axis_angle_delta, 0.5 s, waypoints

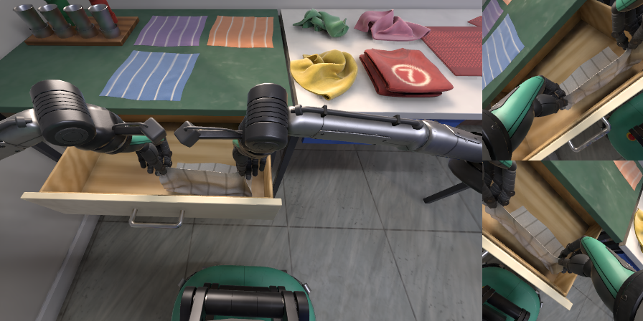R 395 9 768, -31 -1 -95, 94 15 -31, 0, tips 17 57 121, 21 65 126, 4 42 123, -12 50 121, -28 52 110. L 395 201 769, -32 -1 -95, -94 13 31, 0, tips 18 -54 123, 22 -62 126, 5 -49 126, -13 -48 121, -27 -51 109. Base. Camera 198 3 1151, 52 3 -85, 4 -100 -1

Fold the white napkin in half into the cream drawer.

right position: 3.7 0.0 -2.3; rotation: 0.24 0.97 0.01 1.7; gripper: 0.0; thumb: 0.0 1.3 -0.7; index: -0.1 -1.5 -0.4; middle: 0.1 0.0 -0.1; little: 0.0 0.0 0.0
left position: 4.3 0.0 -2.3; rotation: -0.04 1.00 -0.02 1.6; gripper: 0.0; thumb: -0.1 -1.6 -0.8; index: -0.1 1.2 -0.4; middle: 0.0 0.8 -0.5; little: 0.0 0.0 0.0
base: 0.0 0.0 0.0
